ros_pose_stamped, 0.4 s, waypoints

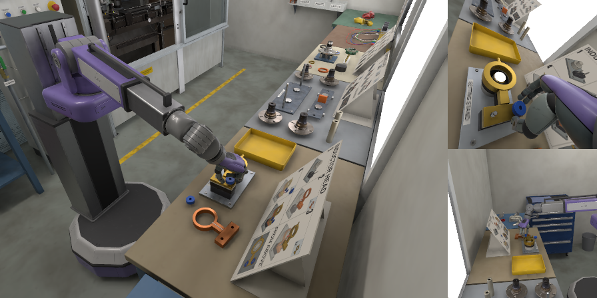R 726 -37 953, -2 0 -100, 64 77 -1, 36, tips 15 22 121, 24 73 122, 6 73 123, -8 29 72, -18 31 64. Camera 1012 -617 1594, -37 69 -62, 86 50 4
pose: {position: {x: 0.7264, y: -0.0372, z: 0.9531}, orientation: {x: -0.340, y: -0.940, z: 0.003, w: 0.007}}
gripper: {position: 0.0358}
thumb: {thumb_x: 0.0147, thumb_y: 0.0222, thumb_z: 0.1212}
index: {index_x: 0.0236, index_y: 0.0727, index_z: 0.1224}
middle: {middle_x: 0.0060, middle_y: 0.0733, middle_z: 0.1226}
ring: {ring_x: -0.0080, ring_y: 0.0295, ring_z: 0.0721}
little: {little_x: -0.0176, little_y: 0.0305, little_z: 0.0636}

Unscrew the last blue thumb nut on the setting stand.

pose: {position: {x: 0.7260, y: -0.0372, z: 0.9531}, orientation: {x: -0.738, y: -0.675, z: 0.003, w: 0.003}}
gripper: {position: 0.0369}
thumb: {thumb_x: 0.0147, thumb_y: 0.0216, thumb_z: 0.1217}
index: {index_x: 0.0236, index_y: 0.0737, index_z: 0.1234}
middle: {middle_x: 0.0060, middle_y: 0.0726, middle_z: 0.1225}
ring: {ring_x: -0.0090, ring_y: 0.0310, ring_z: 0.0773}
little: {little_x: -0.0176, little_y: 0.0320, little_z: 0.0703}
